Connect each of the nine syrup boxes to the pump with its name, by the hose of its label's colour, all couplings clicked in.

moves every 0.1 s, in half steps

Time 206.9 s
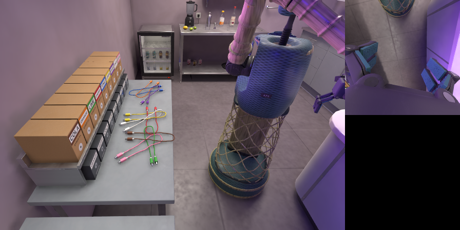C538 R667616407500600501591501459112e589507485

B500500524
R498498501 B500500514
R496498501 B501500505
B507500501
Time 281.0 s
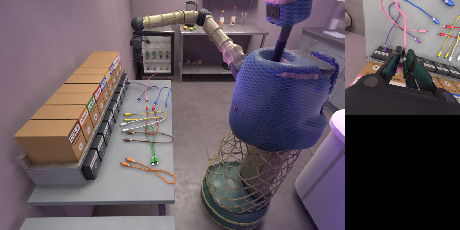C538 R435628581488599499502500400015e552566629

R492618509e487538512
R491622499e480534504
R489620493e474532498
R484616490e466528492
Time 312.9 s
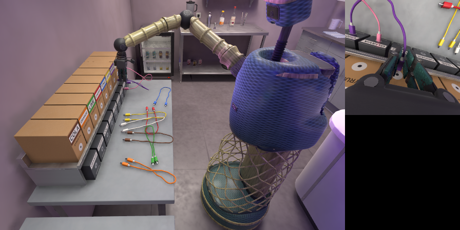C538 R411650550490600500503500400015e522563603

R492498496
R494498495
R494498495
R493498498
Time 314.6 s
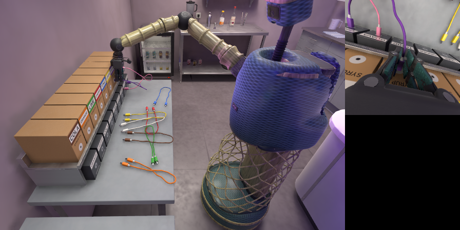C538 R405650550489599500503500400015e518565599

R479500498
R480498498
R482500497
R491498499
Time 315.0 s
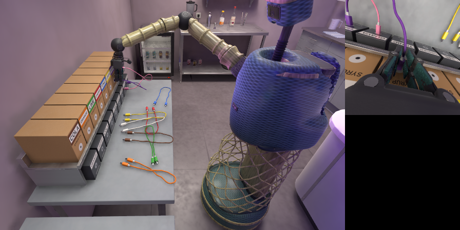C538 R405650550487599498503499400015e518565600

R500500500
R501500497
R501500497
R502500499
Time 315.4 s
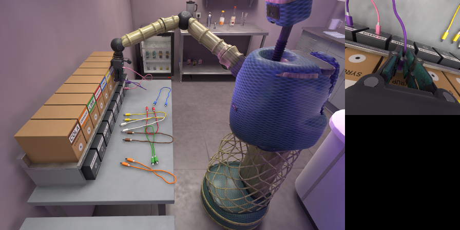C538 R405650550487599499502499400015e518565600

hold
hold
R500500500501500497513
hold
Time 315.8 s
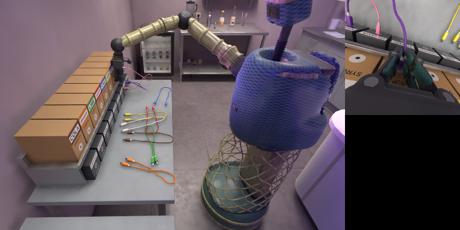C538 R405650550488599499503499400021e518565600

hold
hold
hold
hold
R514470491
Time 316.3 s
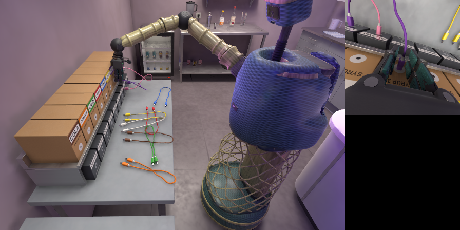C538 R405650550488599500503500400028e518564600

R529444478499500498516e520476504
R548446445499498498500e519472500
R562470411502494499500e512470490
R563488394502490499500e507468481
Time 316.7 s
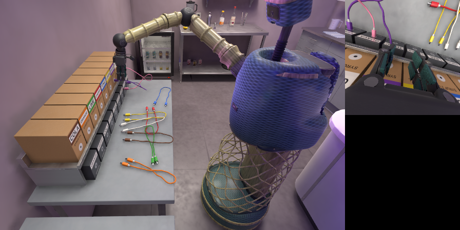C538 R414640539488599500505500400044e522558600

R565498393499490498500e502472479
R565500395499488498500e498474475
R565500395499486498500e495476470
R564500391500486500500e492478467
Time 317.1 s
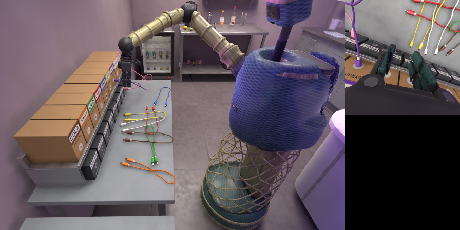C538 R428640516489599499514501401044e522552594

R562500392498486501500
R564502391497486499500
R564502391499486498500e484478450
R562504392500486500500e481482447
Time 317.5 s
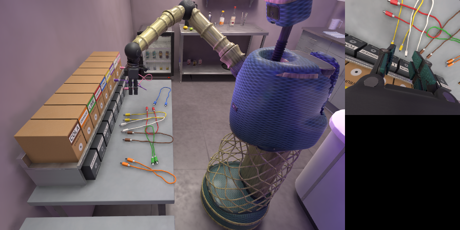C538 R442640492489599498524501403044e519546584

R555516394498486501500e477486442
R535546407497486499500e464502438
R511578423499486498500e451524440
R481600454499488498500e447544452
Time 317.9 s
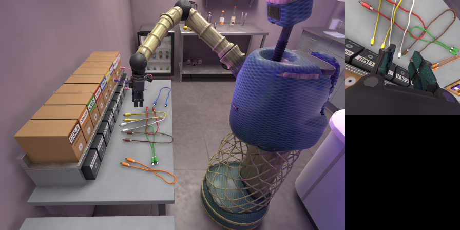C538 R450647473489599497533501406044e512546570

R461610483498488501500e448558468
R456606499498488501500e452562482
R457594503498490501500e459558484
R463580501e468548485
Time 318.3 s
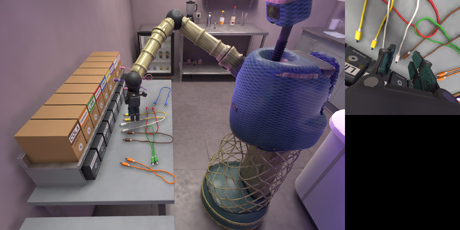C538 R442672469490599496542500409044e501558564

R471562501499498503500e475538487
R484532503
R494510502
R499500503
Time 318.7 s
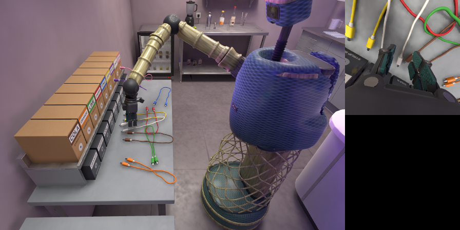C538 R438681470490599495543500410044e498563562

hold
hold
hold
R504516501500500500474
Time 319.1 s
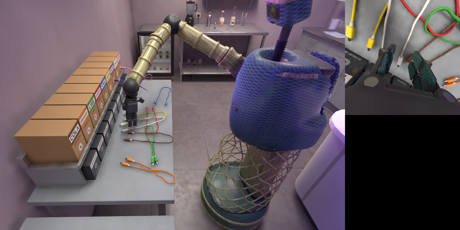C538 R438681470489599495543500410043e498563562

R508532499
R506544500501500497500
R504544501e487522492
R504536501e490520495
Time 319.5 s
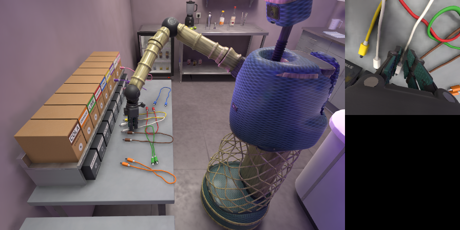C538 R439690470491599496543500410018e496567560

R502524499501500502538e494512495
R502514499e497506497
R501504497e497502499
Re497504499
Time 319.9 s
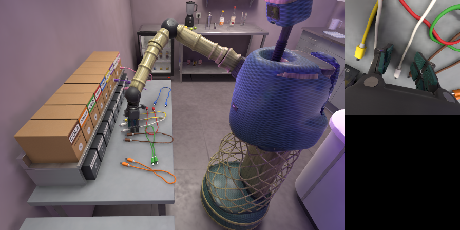C538 R439693470490599496543500409056e495569560

R497502497500500500472
R487498494
R478500490
R474500490
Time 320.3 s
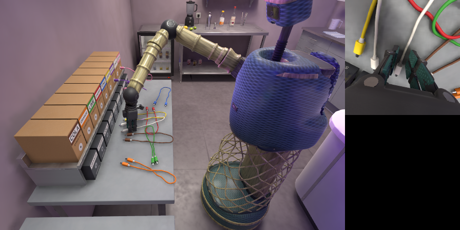C538 R436693468491599496543500410027e494570558

R476500491
R486500494
hold
R499500496
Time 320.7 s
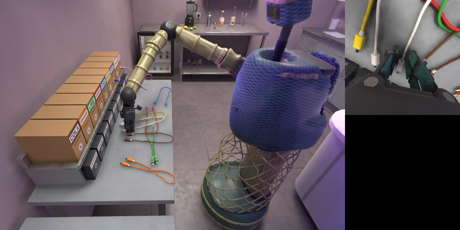C538 R434693467490599496543500410027e493571557

hold
hold
hold
R500472500498500501517
R500446500
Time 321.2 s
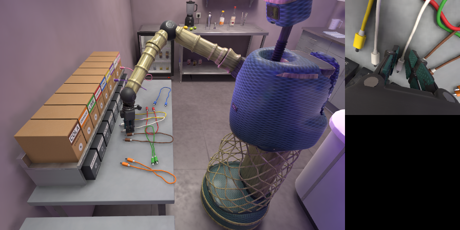C538 R433691467490599495543500410028e494569557

R502440499500500500500e514476512
R502454499e509484510
R501478502
hold
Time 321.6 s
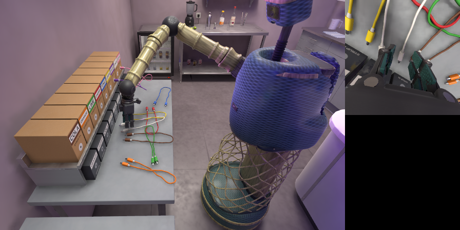C538 R433681467490599495543500410044e496565559

hold
R499498498
hold
hold
